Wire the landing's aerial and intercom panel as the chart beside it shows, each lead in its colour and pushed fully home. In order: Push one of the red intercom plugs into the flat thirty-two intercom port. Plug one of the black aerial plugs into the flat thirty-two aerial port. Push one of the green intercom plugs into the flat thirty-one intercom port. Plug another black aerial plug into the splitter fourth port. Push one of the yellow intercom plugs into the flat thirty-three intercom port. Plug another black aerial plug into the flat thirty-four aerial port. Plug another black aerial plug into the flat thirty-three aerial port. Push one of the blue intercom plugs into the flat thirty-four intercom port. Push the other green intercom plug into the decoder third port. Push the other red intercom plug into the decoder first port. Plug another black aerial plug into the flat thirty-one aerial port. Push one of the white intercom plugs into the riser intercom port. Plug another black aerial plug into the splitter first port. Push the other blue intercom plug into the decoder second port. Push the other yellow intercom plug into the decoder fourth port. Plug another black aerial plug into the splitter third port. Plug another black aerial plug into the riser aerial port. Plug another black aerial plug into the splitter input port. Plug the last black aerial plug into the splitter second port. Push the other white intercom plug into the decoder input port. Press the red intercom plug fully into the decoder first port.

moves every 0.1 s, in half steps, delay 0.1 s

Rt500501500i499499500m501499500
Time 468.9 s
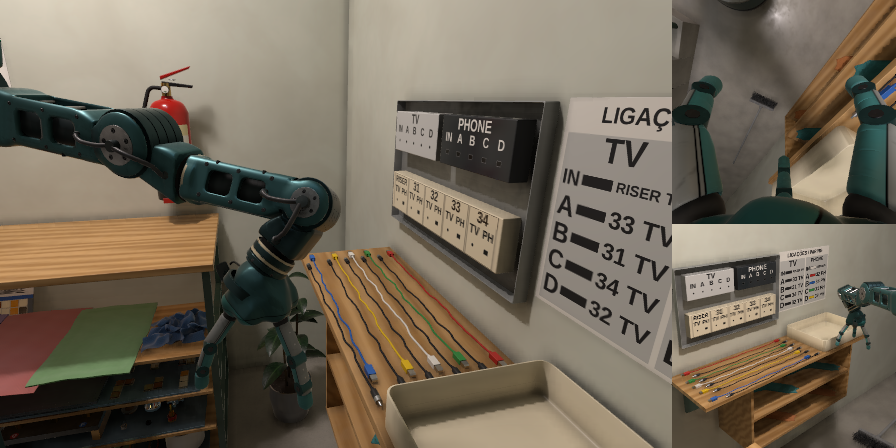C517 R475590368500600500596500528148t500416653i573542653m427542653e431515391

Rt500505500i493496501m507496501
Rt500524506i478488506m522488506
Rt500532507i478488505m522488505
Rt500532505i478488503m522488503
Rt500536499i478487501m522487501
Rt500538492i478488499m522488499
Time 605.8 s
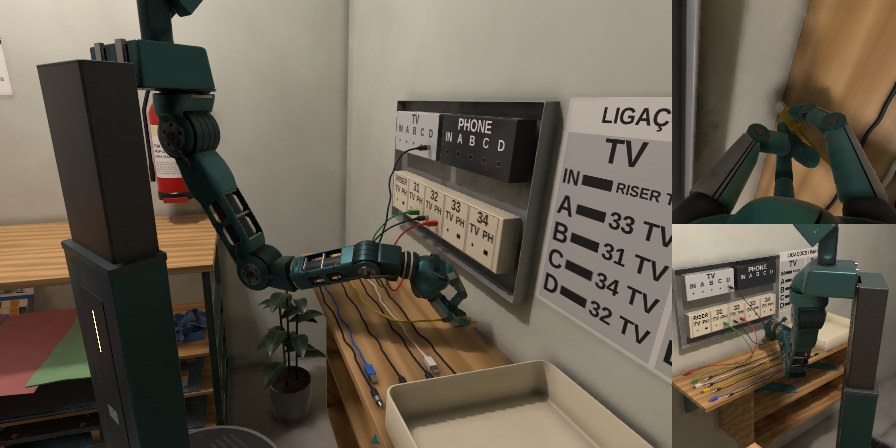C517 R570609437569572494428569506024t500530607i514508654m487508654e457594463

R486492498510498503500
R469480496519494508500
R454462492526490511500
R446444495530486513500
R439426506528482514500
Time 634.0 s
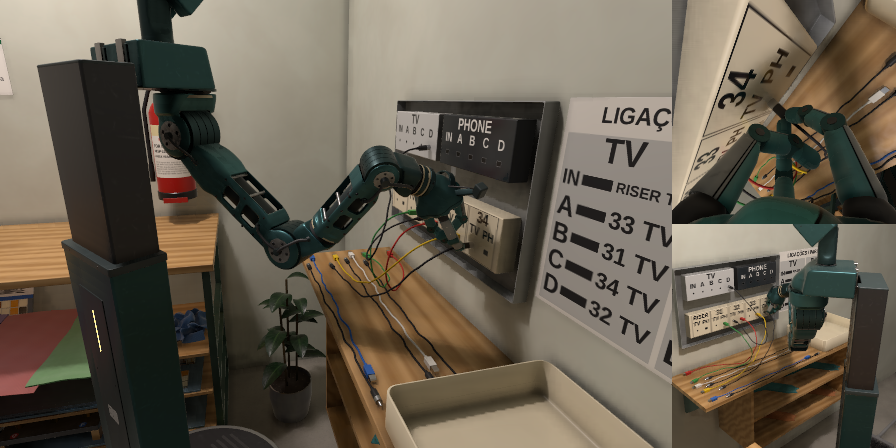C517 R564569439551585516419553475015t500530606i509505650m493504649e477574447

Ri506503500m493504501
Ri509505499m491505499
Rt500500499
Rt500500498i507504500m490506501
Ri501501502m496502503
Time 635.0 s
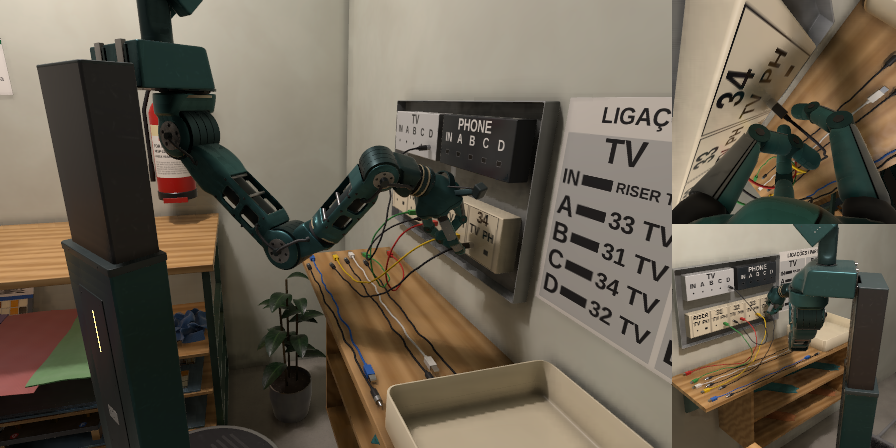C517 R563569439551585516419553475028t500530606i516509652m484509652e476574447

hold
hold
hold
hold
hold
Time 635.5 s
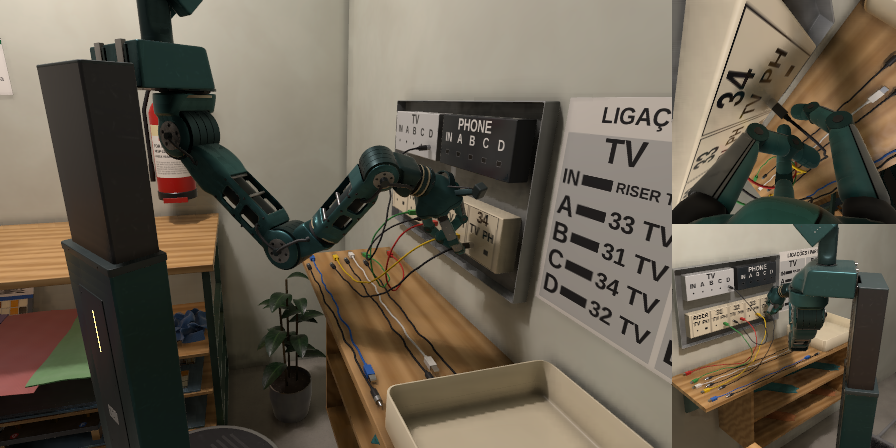C517 R563569439551585516419553475028t500530606i516509652m484509652e476574447

hold
hold
hold
hold
hold
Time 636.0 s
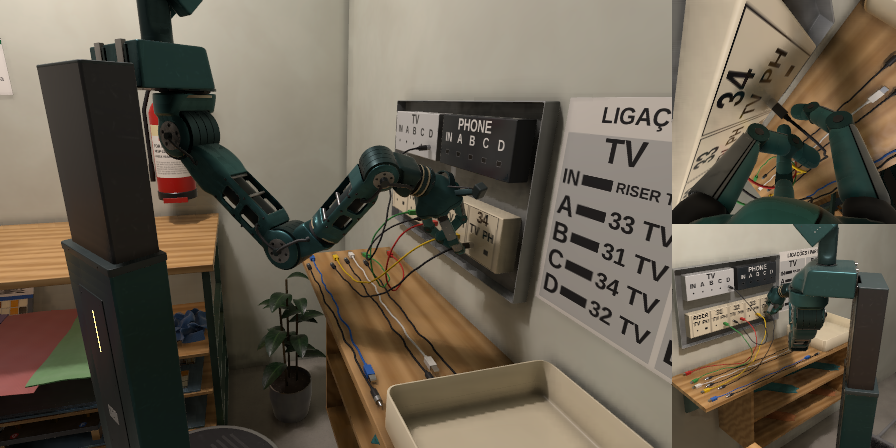C517 R563569439551585516419553475028t500530606i516509652m484509652e476574447

hold
hold
hold
hold
hold
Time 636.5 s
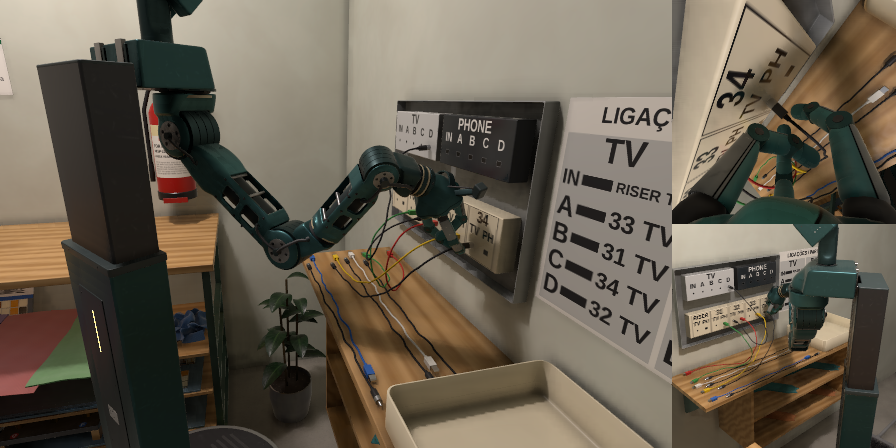C517 R563569439551585516419553475028t500529607i516509652m484509652e476574447

hold
hold
hold
hold
hold
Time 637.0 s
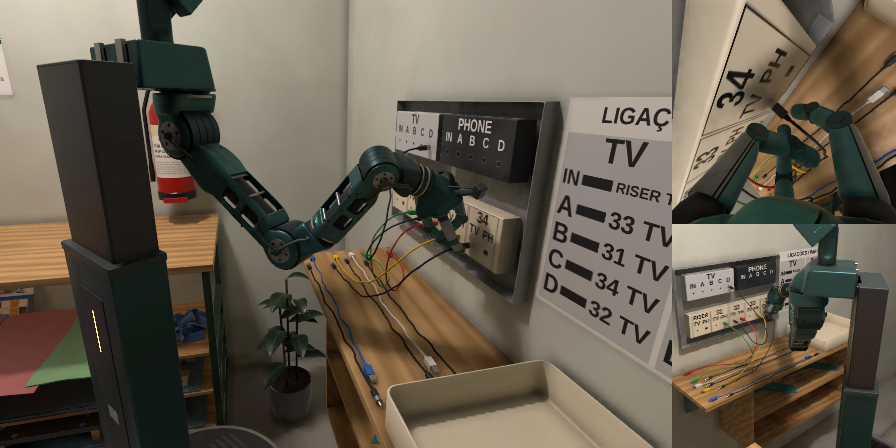C517 R563569439551585516419553475028t500530607i516509652m484509652e476574447

hold
hold
hold
hold
hold
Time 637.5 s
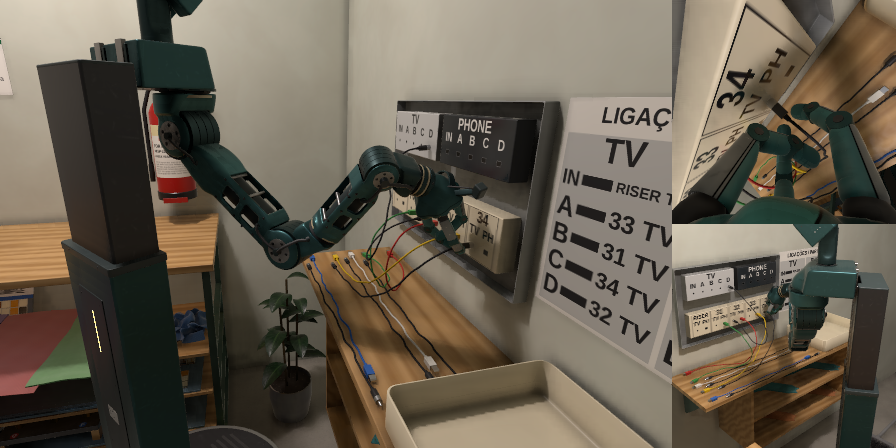C517 R563569439551585516419553475028t500530606i516509652m484509652e476574447

hold
hold
hold
hold
hold
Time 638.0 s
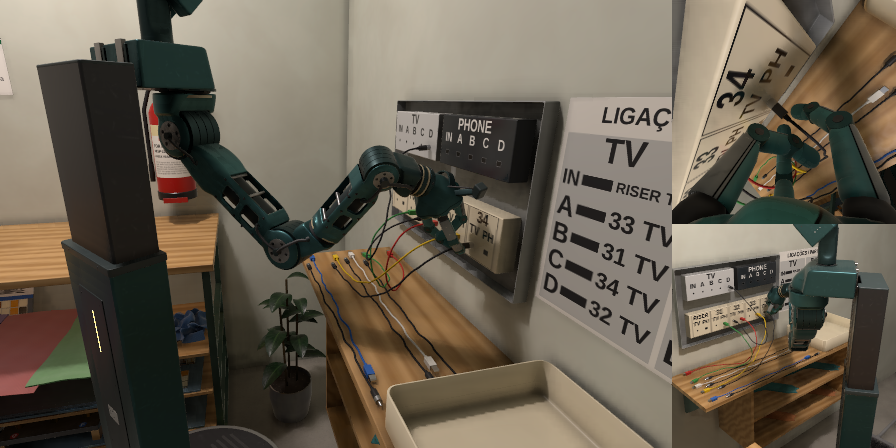C517 R563569439551585516419553475028t500530607i516509652m484509652e476574447

hold
hold
hold
hold
hold
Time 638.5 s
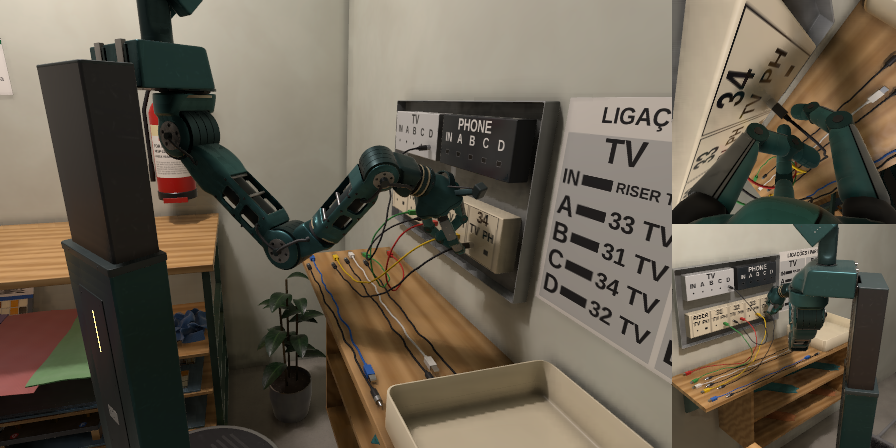C517 R563569439551585516419553475028t500529607i516509652m484509652e476574447

hold
hold
hold
hold
hold
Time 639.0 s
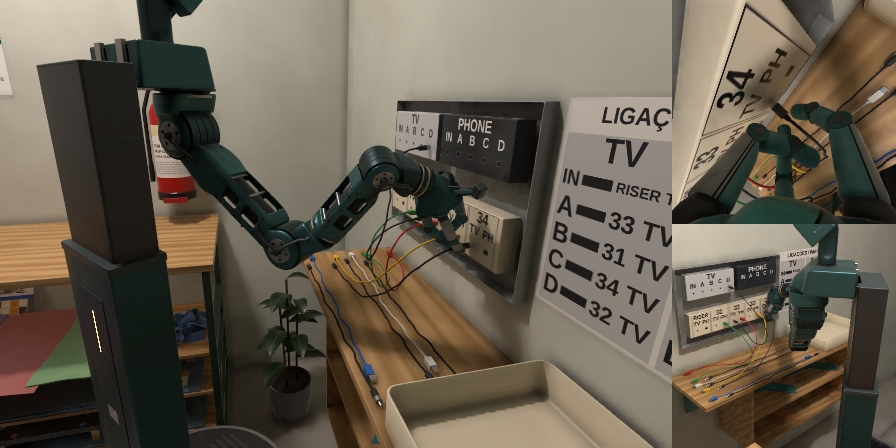C517 R563569439551585516419553475028t500530606i516509652m484509652e476574447

hold
hold
hold
hold
hold
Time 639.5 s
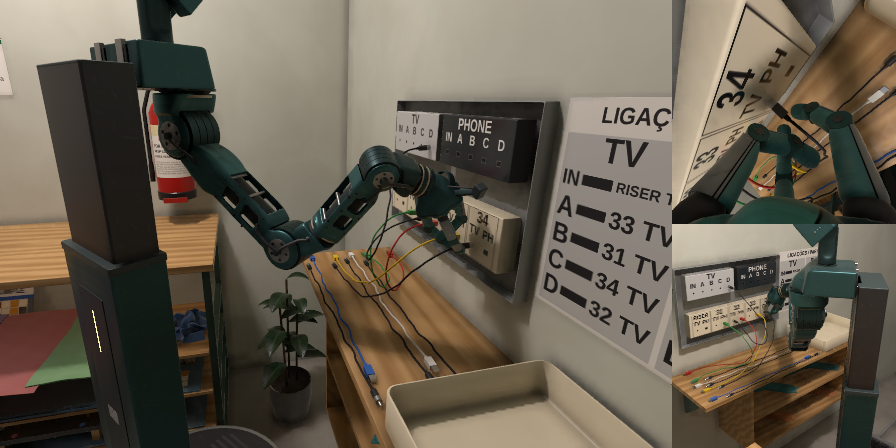C517 R563569439551585516419553475028t500530606i516509652m484509652e476574447

hold
hold
hold
hold
hold
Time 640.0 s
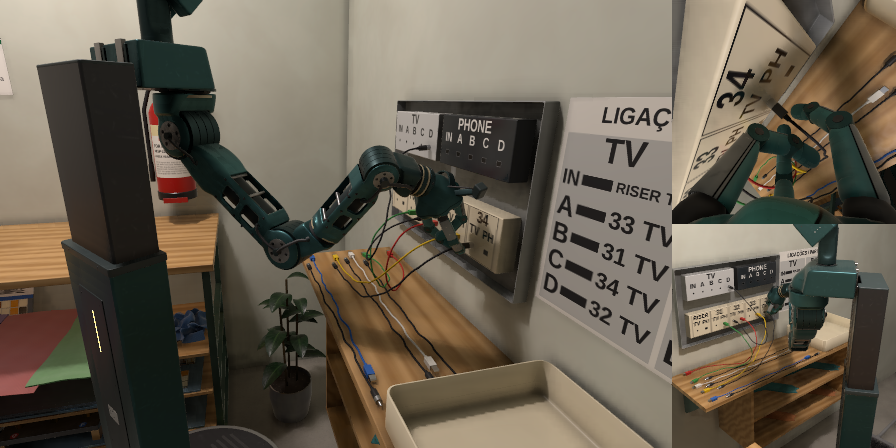C517 R563569439551585516419553475028t500529607i516509652m484509652e476574447

hold
hold
hold
hold
hold
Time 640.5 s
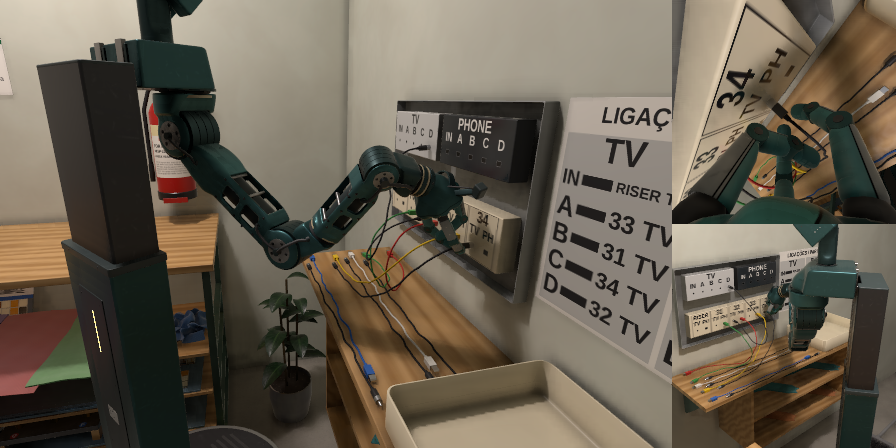C517 R563569439551585516419553475028t500530607i516509652m484509652e476574447

hold
hold
hold
hold
hold
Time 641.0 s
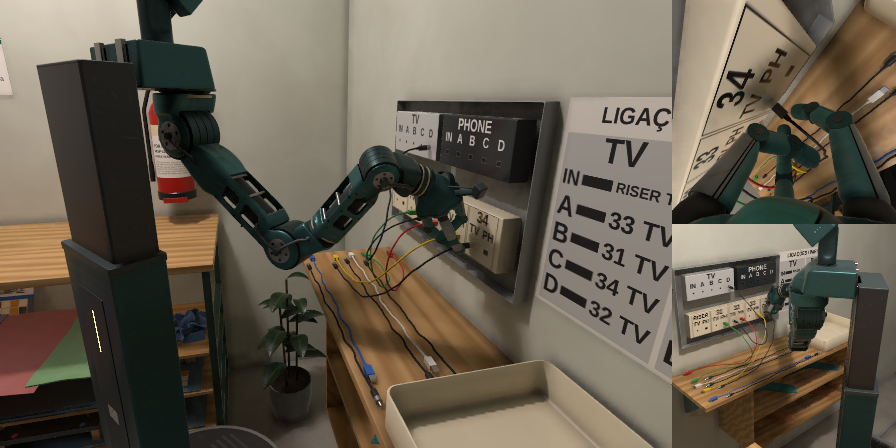C517 R563569439551585516419553475028t500530606i516509652m484509652e476574447

hold
hold
hold
hold
hold
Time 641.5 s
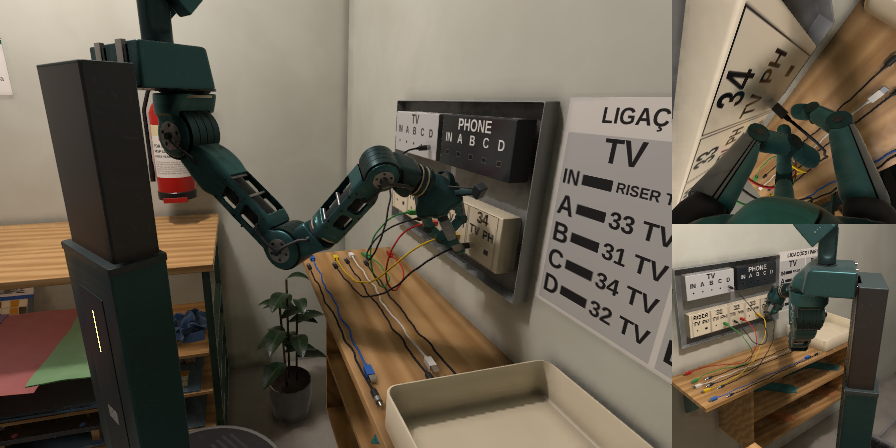C517 R563569439551585516419553475028t500530607i516509652m484509652e476574447

hold
hold
hold
hold
hold
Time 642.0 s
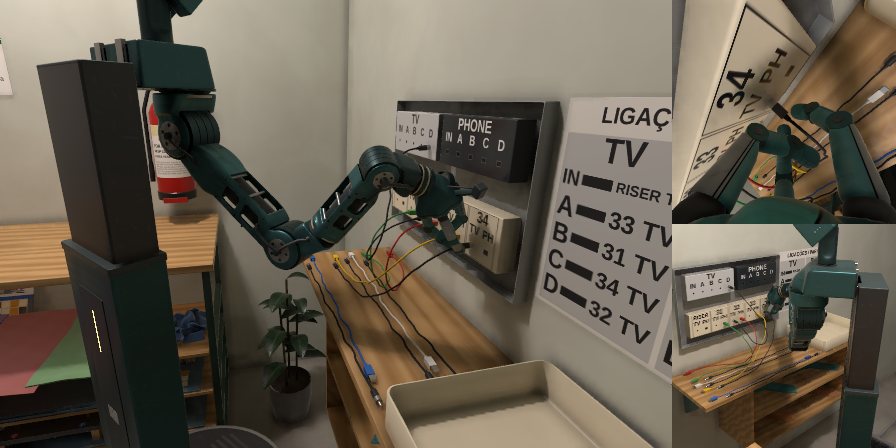C517 R563569439551585516419553475028t500529607i516509652m484509652e476574447

hold
hold
hold
hold
hold
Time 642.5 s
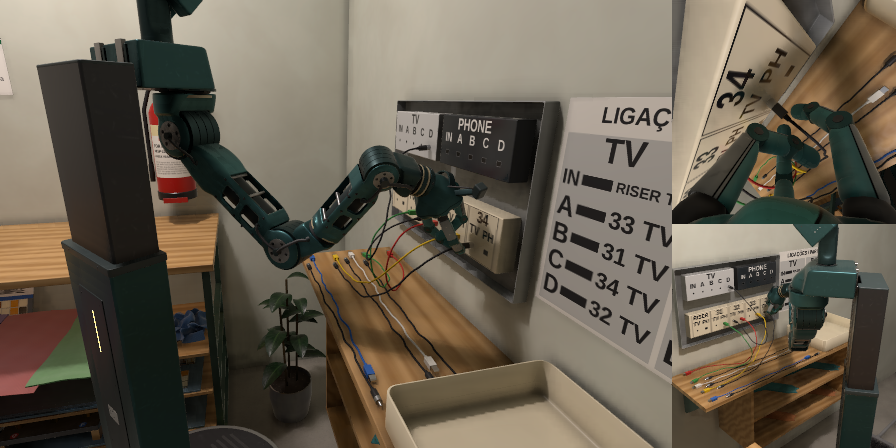C517 R563569439551585516419553475028t500530606i516509652m484509652e476574447

hold
hold
hold
hold
hold
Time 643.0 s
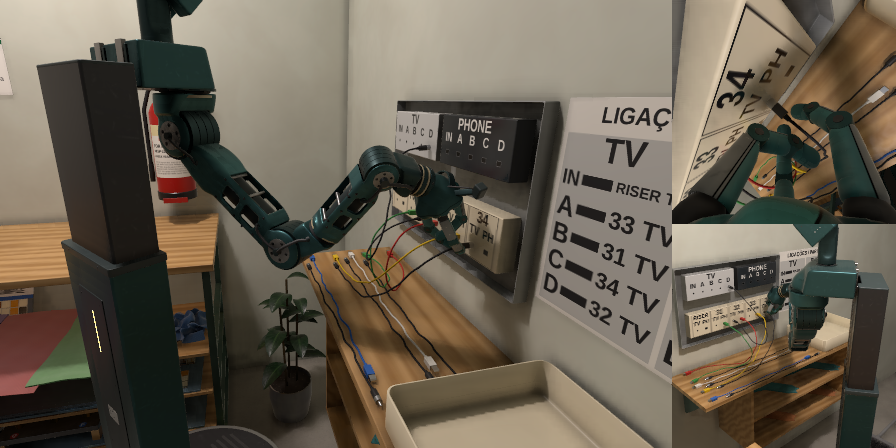C517 R563569439551585516419553475028t500530606i516509652m484509652e476574447

hold
hold
hold
hold
hold
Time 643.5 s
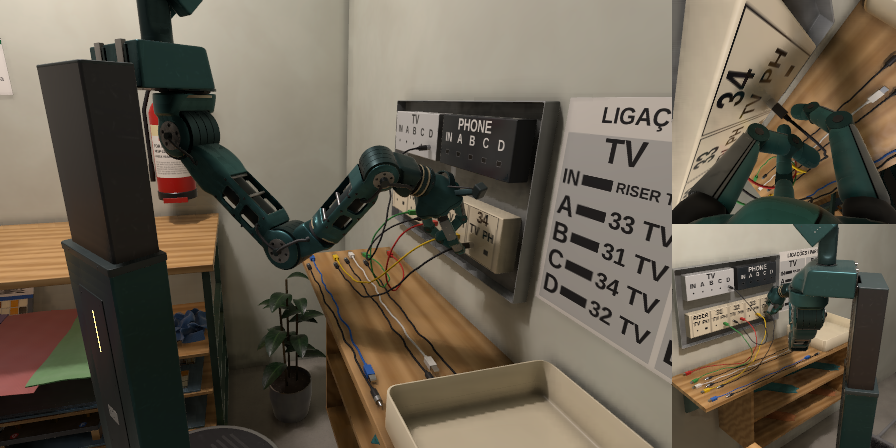C517 R563569439551585516419553475028t500529607i516509652m484509652e476574447

hold
hold
hold
hold
hold
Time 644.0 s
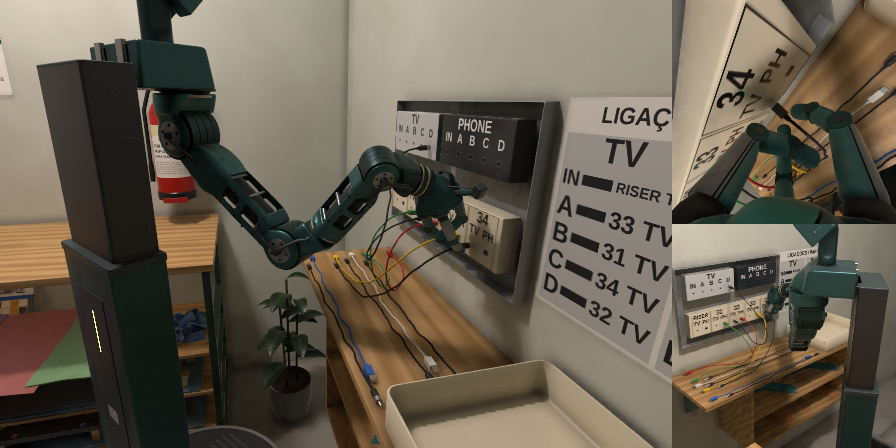C517 R563569439551585516419553475028t500530607i516509652m484509652e476574447

hold
hold
hold
hold
hold
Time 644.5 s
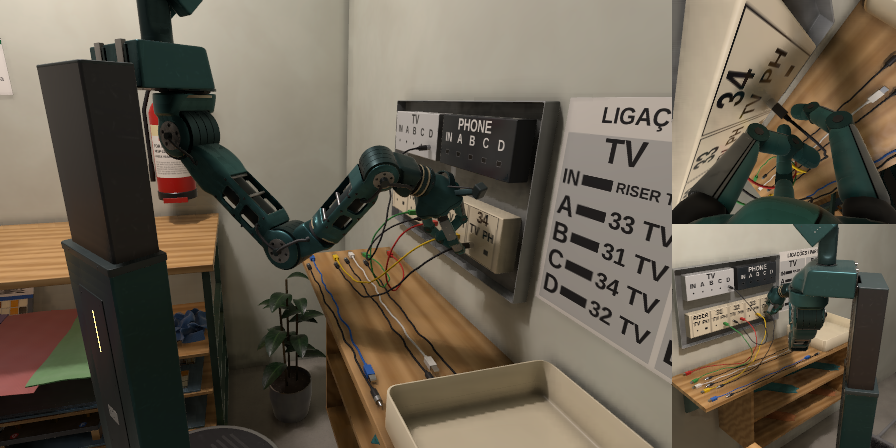C517 R563569439551585516419553475028t500530606i516509652m484509652e476574447

hold
hold
hold
hold
hold
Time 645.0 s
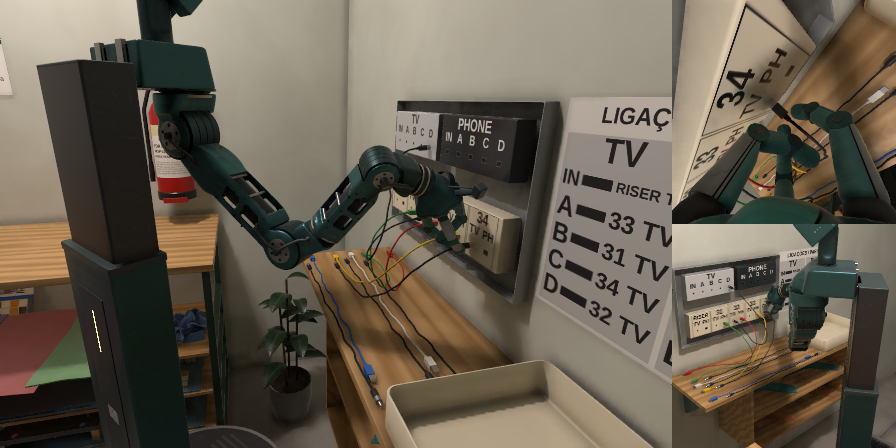C517 R563569439551585516419553475028t500530607i516509652m484509652e476574447

hold
hold
hold
hold
hold
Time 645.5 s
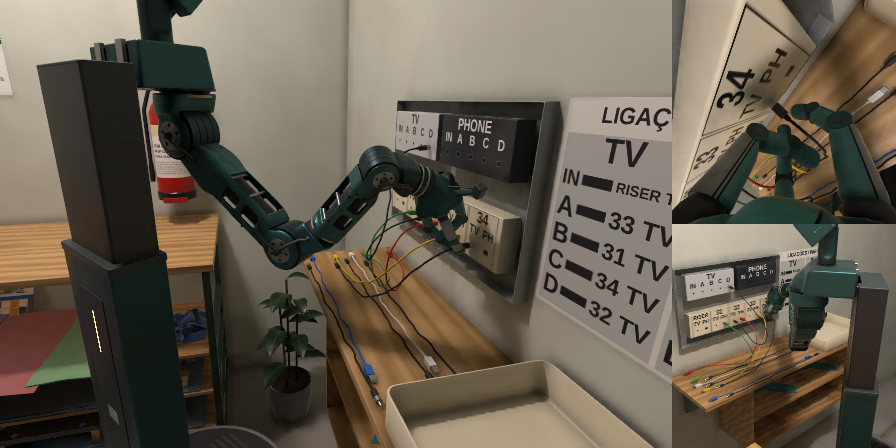C517 R563569439551585516419553475028t500529607i516509652m484509652e476574447

hold
hold
hold
hold
hold
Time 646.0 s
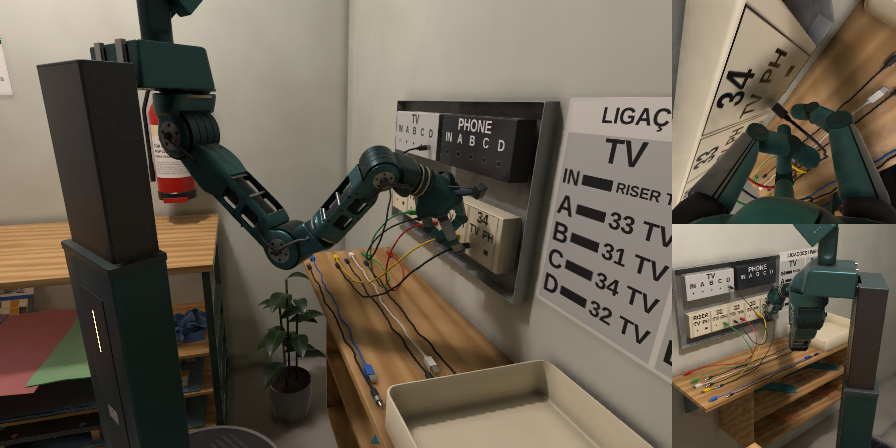C517 R563569439551585516419553475028t500530606i516509652m484509652e476574447

hold
hold
hold
hold
hold
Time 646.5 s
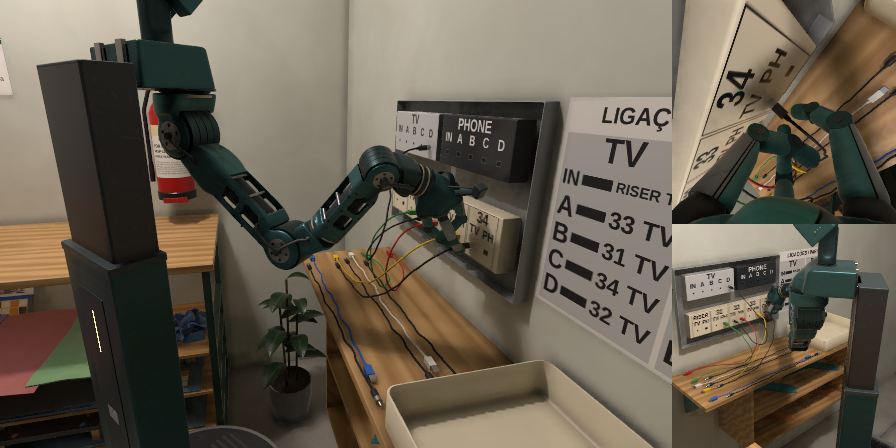C517 R563569439551585516419553475028t500530606i516509652m484509652e476574447

hold
hold
hold
hold
hold
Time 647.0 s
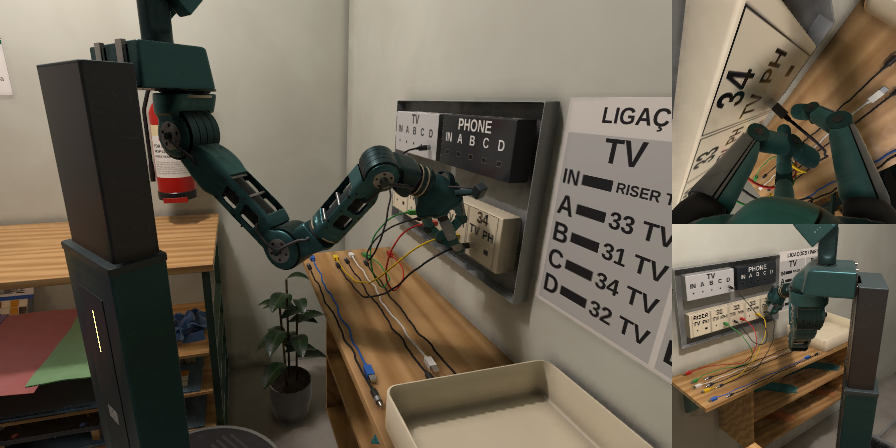C517 R563569439551585516419553475028t500529607i516509652m484509652e476574447

hold
hold
hold
hold
R490492497507498490500
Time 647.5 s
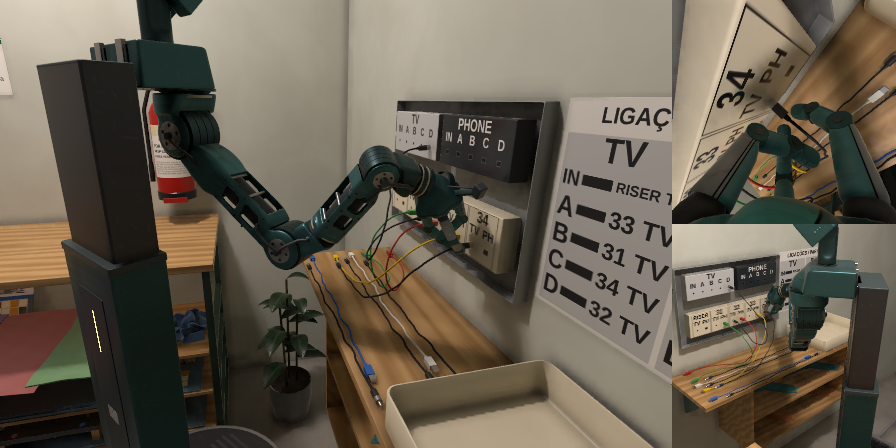C517 R563569439551585516419553475028t500530607i516509652m484509652e476574447

R480484493517496480500
R465478486524496469500
R455478484530498463500
R445490476533504458500
R439506468535512456500
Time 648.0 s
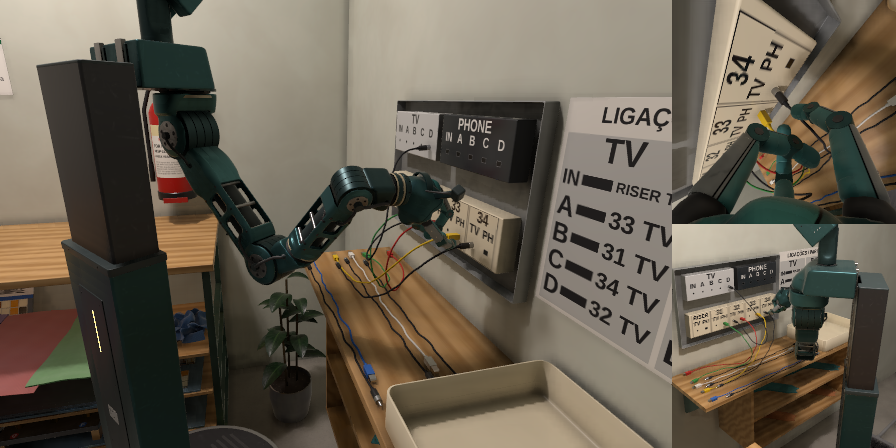C517 R554564436572562533438578488028t500530606i516509652m484509652e462585445

R437524462533522458500
R440538457527530460500
R442548453522538466500
R444552449518546471500
R444552449514552479500
